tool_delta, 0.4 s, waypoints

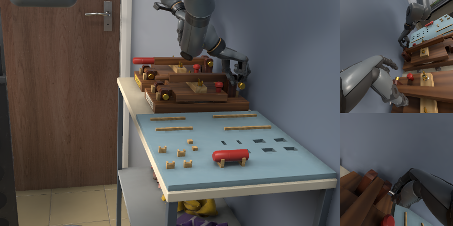R 249 341 1294, 23 97 6, 95 -24 22, 4, tips 16 36 123, 24 56 125, 6 57 125, -14 43 56. L 98 268 1583, 15 98 -14, -72 21 66, 56, tips 17 3 124, 28 -95 125, 6 -44 75, -13 -41 66. Base. Camera 1246, 2 34 94, 100 -6 0

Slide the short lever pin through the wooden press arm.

R506500501500500500502t500499500i500501500m500501500r500500500 L500500500500500500501t501499500i500499500m500500500r500500500 B500500500
